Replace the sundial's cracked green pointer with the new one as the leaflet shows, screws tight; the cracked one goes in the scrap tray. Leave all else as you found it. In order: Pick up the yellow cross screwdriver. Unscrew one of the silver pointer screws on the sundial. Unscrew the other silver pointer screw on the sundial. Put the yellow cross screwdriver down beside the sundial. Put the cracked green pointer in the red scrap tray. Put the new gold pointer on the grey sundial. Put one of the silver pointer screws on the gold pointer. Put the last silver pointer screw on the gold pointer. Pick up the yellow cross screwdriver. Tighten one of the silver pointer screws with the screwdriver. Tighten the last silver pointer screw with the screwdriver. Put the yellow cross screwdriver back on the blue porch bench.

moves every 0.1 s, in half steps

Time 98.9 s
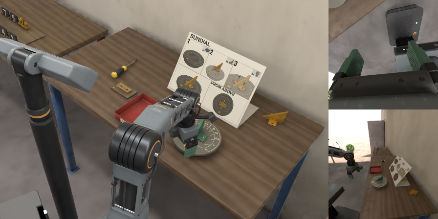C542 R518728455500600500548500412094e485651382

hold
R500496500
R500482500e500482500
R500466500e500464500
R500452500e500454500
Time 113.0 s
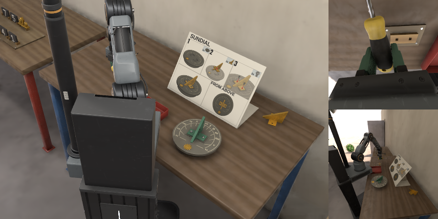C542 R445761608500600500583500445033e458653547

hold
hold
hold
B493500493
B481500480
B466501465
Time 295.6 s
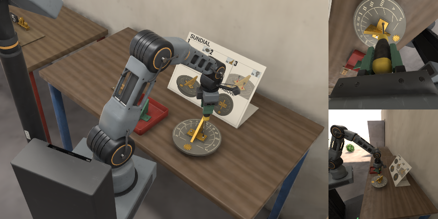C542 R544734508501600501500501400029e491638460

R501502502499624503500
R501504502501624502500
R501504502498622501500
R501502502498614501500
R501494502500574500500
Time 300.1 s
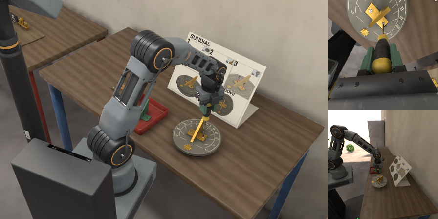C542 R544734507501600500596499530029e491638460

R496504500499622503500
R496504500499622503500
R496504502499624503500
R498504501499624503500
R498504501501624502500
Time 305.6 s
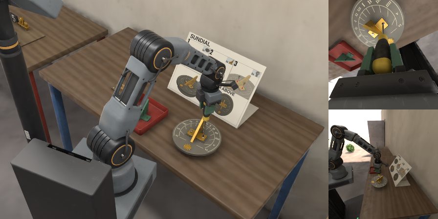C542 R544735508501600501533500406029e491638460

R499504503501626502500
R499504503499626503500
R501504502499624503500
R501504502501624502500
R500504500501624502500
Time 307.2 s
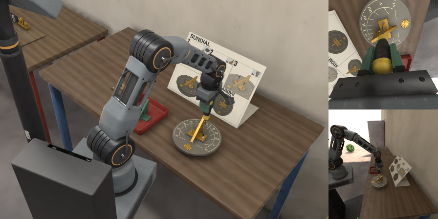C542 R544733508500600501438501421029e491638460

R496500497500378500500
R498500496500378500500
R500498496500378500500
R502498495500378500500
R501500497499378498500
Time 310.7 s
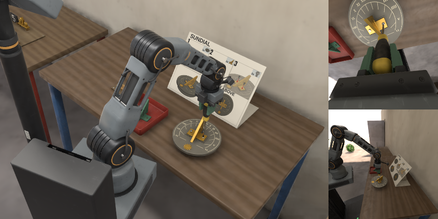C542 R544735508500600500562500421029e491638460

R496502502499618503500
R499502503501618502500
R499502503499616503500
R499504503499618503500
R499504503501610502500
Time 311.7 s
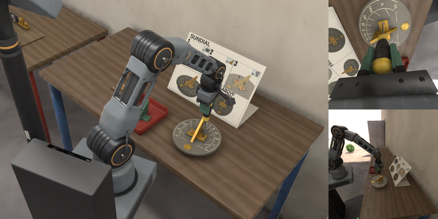C542 R544735508500600501443501418029e492638461

R499504503501574502500
R501504502501590502500
R503504501501592502500
R502504499501594502500
R502504499501588502500
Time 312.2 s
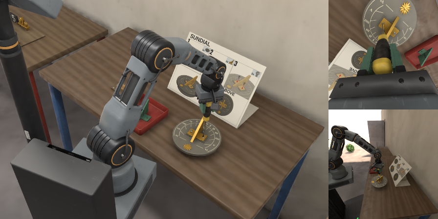C542 R544735508500600500402500480029e492639461

R502504499501560502500
hold
hold
hold
R500504500500498500500
R500502500500488500500
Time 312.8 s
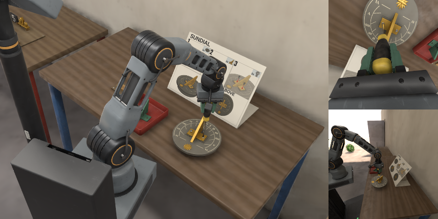C542 R544735508500600501400500495029e492639461

R500492500
R500482500500486500500
R501478502500450500500
R501482502500406500500
R499484503500384500500
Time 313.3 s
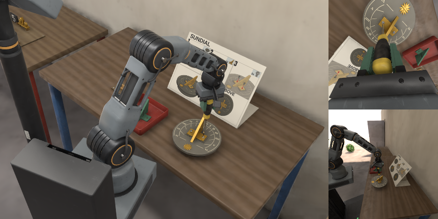C542 R544732509500600501409500458029e491638460

R498480501500380500500
R498474501500378500500
R498470501500378500500
R496466505500380500500
R490462507500380500500
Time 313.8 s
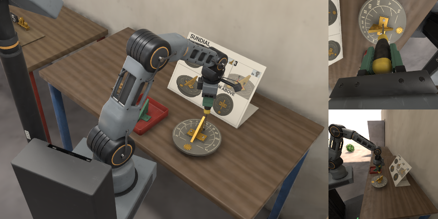C542 R544725509499600500494500400029e489636458

R486464512500378500500
R481472512500378500500
R480480513500380500500
R476486515502380499500
R474496516500378500500
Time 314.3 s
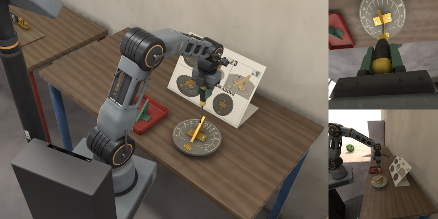C542 R539718512500600500586500449029e485634457

R476506515500378500500
R480514513500380500500
R482522509502380499500
R486528507500380500500
R489532505500378500500
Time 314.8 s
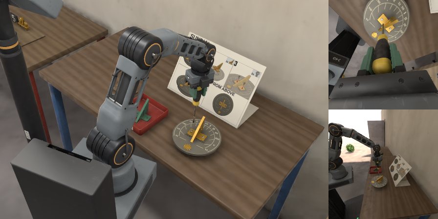C542 R534722515500600500585500553029e484635458

R495530503500380500500
R496528500502380499500
R498524501500378500500
R499520503500378500500
R501514502500380500500
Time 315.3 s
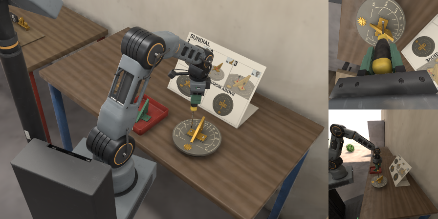C542 R533729516500600500493500600029e485636461

R500508500502388499500
R500504500502428499500
R500500500500472500500
hold
R500500500500498500500
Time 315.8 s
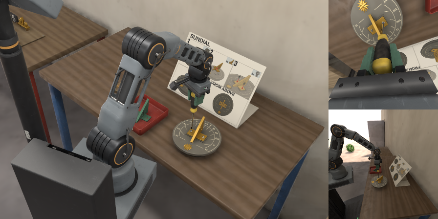C542 R533731516500600500443500582029e486636461

R500500500
hold
hold
R500504500
R500510500
R500518500
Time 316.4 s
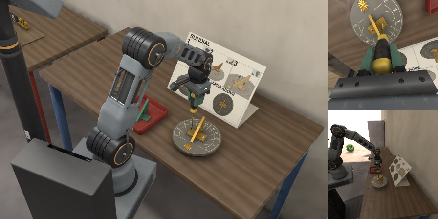C542 R533731516500600500442500581029e486637462

R500522500500508500500
R502516499500548500500
R501508497500594500500
R500506496500618500500
R500506496500624500500
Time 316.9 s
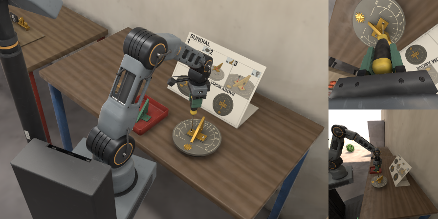C542 R533734516500600500493500600029e487637462

R500506496498624501500
R500506496498624501500
R497506495498624501500
R497506495498622501500
R495506496498624501500
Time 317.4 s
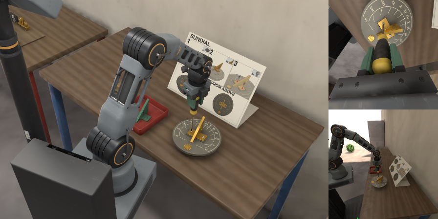C542 R533734515500600501586499552029e486637461

R496506497498624501500
R495506498498624501500
R495504498499622503500
R496504500499622503500
R496504500499624503500
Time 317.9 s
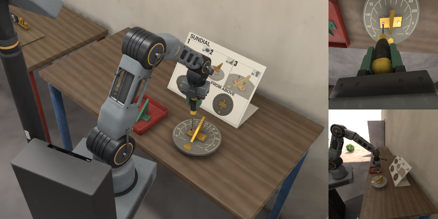C542 R532734515501600501590500457029e486636461

R496504502499624503500
R496504502499624503500
R497504504499624503500
R497504504499624503500
R499504503499624503500
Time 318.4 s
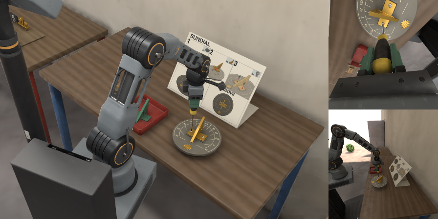C542 R531734516501600500491501400029e486637462

R499506503499622503500
R501506502501622502500
R501504502501616502500
R503496501501576502500
R501488502499522503500
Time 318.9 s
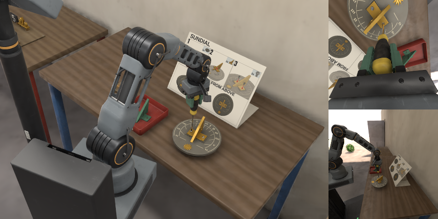C542 R532734516500600500413501451029e486637462

R497488499500456500500
R496494497500408500500
R496498497500384500500
R499498498500378500500
R498498496500378500500
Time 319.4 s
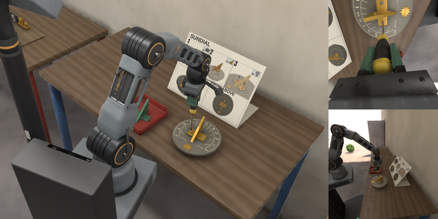C542 R531732516500600500470500405029e485636461

R500498496500378500500
R502500495500378500500
R503500496500378500500
R503500496500378500500
R504498498500378500500
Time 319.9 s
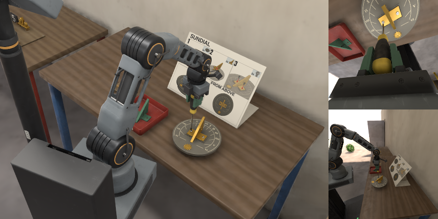C542 R531732515499600500571501430029e485636461

R504500498500378500500
R504500498500378500500
R504500500500378500500
R504500500502378499500
R504500503502378499500
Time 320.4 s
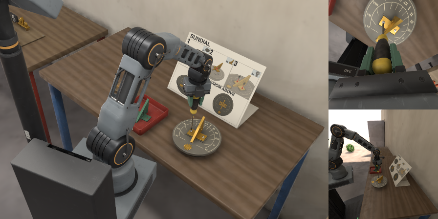C542 R532732515499600500598501521029e486636461

R504500503499378498500
R504500503499378498500
R502500504500378500500
R502500504500378500500
R500500504500378500500
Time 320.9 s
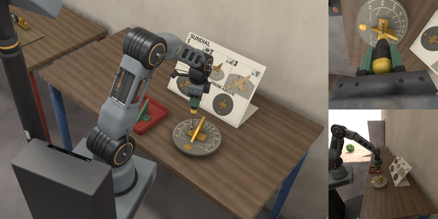C542 R533732515500600500516500599029e486637462

R499500503500376500500
R499498503500384500500
R499498503500426500500
hold
hold
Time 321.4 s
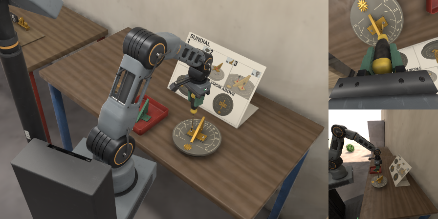C542 R533732516500600500442500582029e486637462

hold
R500500500500500500500
R499502498
R499510498
R499516498500508500500
R499512498500548500500
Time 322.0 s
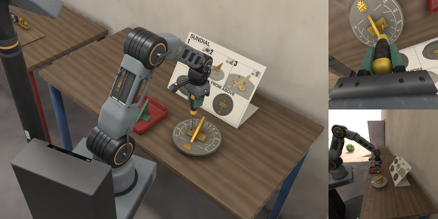C542 R533734516500600500447500585029e487637462

R500506496500592500500
R500506496500616500500
R500506496498624501500
R498504496498624501500
R497504495498624501500
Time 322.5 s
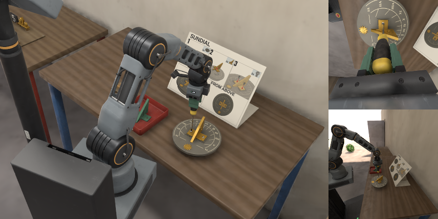C542 R533734515501600500546499589029e487637462

R497504495498624501500
R497504495499624503500
R496504497499624503500
R495504498499624503500
R493504499498624501500
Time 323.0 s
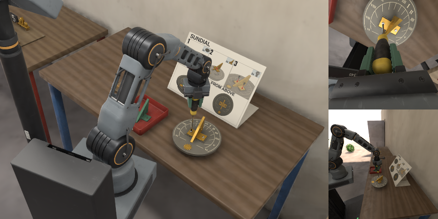C542 R532734515500600501599499510029e486636461

R493504499499624503500
R496504500499624503500
R496504502499624503500
R496504502499622503500
R496504502499622503500
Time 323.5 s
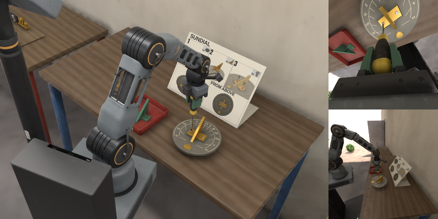C542 R531734515501600501545500411029e486636462

R497504504499624503500
R499502503499624503500
R499502503501624502500
R499504503501624502500
R502504504501624502500
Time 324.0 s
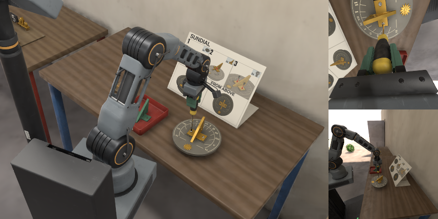C542 R531734516501600500440501420029e486637462

R502502504501614502500
R501494502501574502500
R501486502501520502500
R498486501501456502500
R498492496500406500500
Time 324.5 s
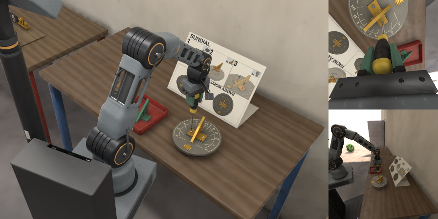C542 R531732516500600500425500434029e486637462

R498500496500382500500
R498500496500378500500
R498500496500378500500
R498498496500378500500
R500500496500378500500
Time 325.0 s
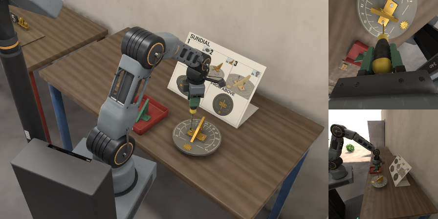C542 R531732515500600500513500401029e485636461

R501500497500378500500
R503500496500378500500
R503498496500378500500
R503500496500378500500
R504500498500378500500
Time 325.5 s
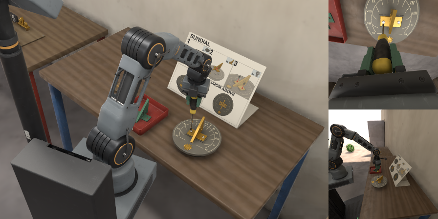C542 R532732515499600500597500477029e485636461

R504500500500378500500
R504498500502378499500
R504498500502378499500
R503500501500378500500
R504500503499378498500
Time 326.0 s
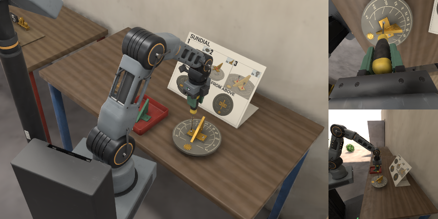C542 R533732515500600500565500576029e486636461

R502500504500378500500
R502498504500378500500
R502500504500378500500
R500500504502378499500
R497502504500386500500
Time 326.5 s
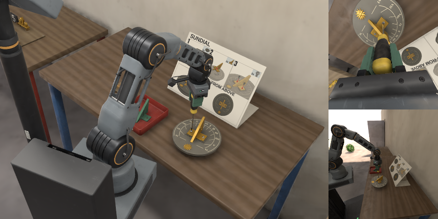C542 R533732516500600500462500593029e486637462

R498508501500426500500
R500516500500478500500
R500514500500544500500
R501506497500594500500
R500504496500618500500
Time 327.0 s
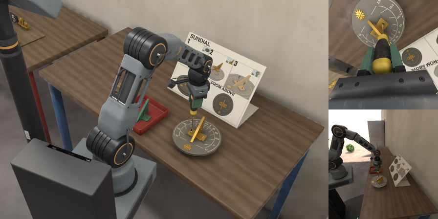C542 R533734516500600500472500596029e487637462

R500504496501622502500
R498504496500624500500
R496504497498624501500
R496504497498624501500
R498504496499624503500
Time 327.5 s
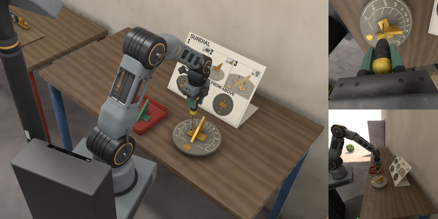C542 R532734515501600500579499561029e486637462

R496504497499624503500
R496504497499624503500
R495504498498624501500
R496504500499624503500
R496504500499624503500
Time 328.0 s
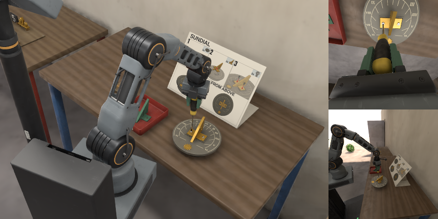C542 R532734515500600501590500457029e486636462

R496504502499624503500
R495504503499624503500
R497502504499624503500
R497502504501624502500
R497504504501624502500
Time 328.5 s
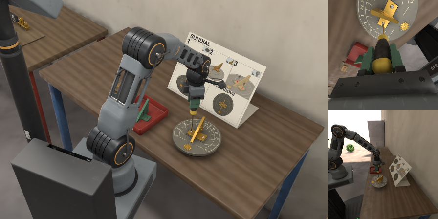C542 R531734516501600500502500400029e486637462

R499504503501622502500
R500504504501622502500
R502504504501622502500
R501502502501614502500
R501502502501574502500
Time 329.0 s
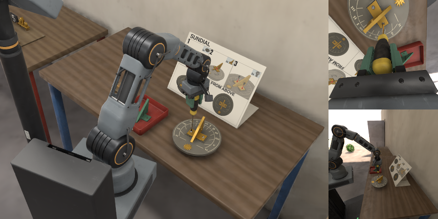C542 R532734516501600500414501448029e486637463

R500502500501530502500
hold
hold
R498494501
R498488501501492502500
R497488499501450502500
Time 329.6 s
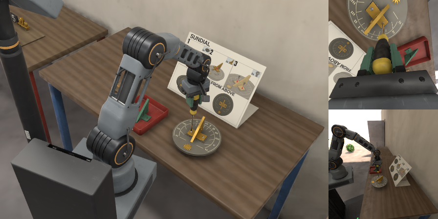C542 R531733516500600501412500452029e486637462

R499494498500406500500
R499498498500382500500
R499498498500378500500
R498498496500378500500
R500500496499378498500
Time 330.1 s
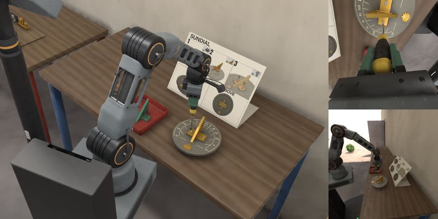C542 R531732516499600501480500402029e485636461

R500500496500378500500
R501500497500378500500
R503498496500378500500
R503500496500378500500
R503500496500378500500
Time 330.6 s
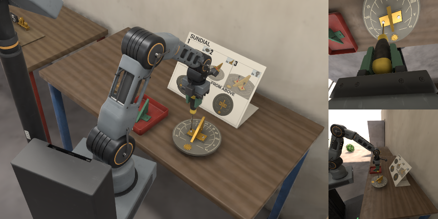C542 R532732515499600500585501447029e486636461

R504500498500378500500
R504498500500378500500
R504498500500378500500
R504500503502378499500
R504500503502378499500
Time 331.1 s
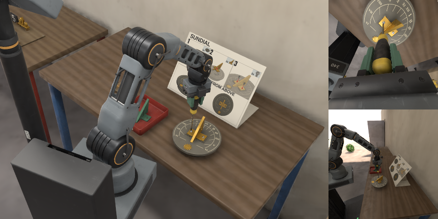C542 R532732515500600500586500551029e486636461

R504500503500378500500
R503500501500376500500
R501500502500378500500
R499500503502378499500
R498500505502378499500
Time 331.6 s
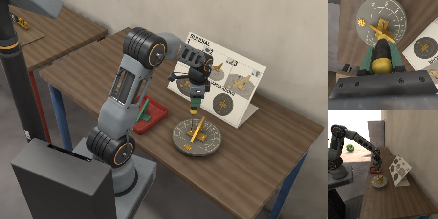C542 R533732516500600500494500600029e486637462

R498500505500386500500
R499508503500426500500
R500514500500478500500
R501512497500544500500
R500506496500594500500
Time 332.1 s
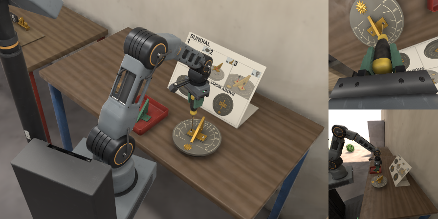C542 R533734516500600500454500589029e487637463

R500504496500618500500
R500504496500622500500
R500504496499624503500
R498504496499624503500
R498504496498624501500
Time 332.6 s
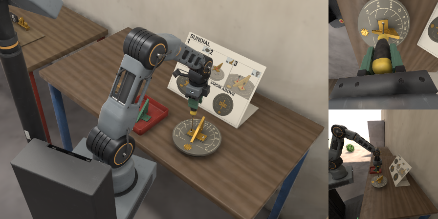C542 R533734515500600501556499583029e487637462

R496504497498624501500
R496504497498626501500
R495504498499624503500
R495504498499624503500
R496504500499624503500
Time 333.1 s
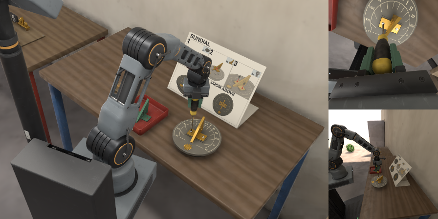C542 R532734515500600501599500488029e486637462

R496504500499624503500
R496504502499624503500
R496504502499624503500
R496504502499624503500
R496504502501624502500
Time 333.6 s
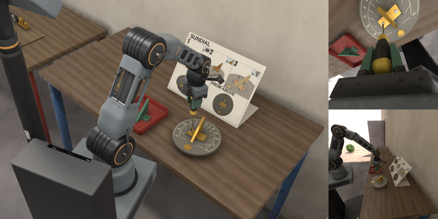C542 R532734515500600500535500406029e486637462

R496504502501624502500
R499504503499624503500
R500504504499624503500
R501504502501624502500
R501502502501616502500
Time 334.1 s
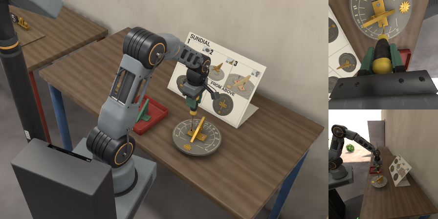C542 R531734516501600500432501427029e486637462

R501496502501576502500
R501488502499522503500
R497486499500456500500
R497492499500408500500
R498500496500384500500
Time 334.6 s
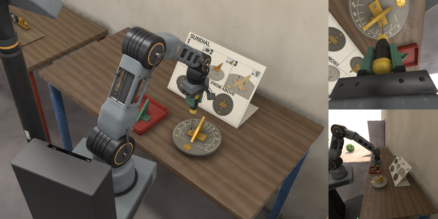C542 R531733516500600500432500427029e486636462

R499500498500378500500
R498500496500378500500
R500498496500378500500
R500498496500378500500
R500498496500378500500
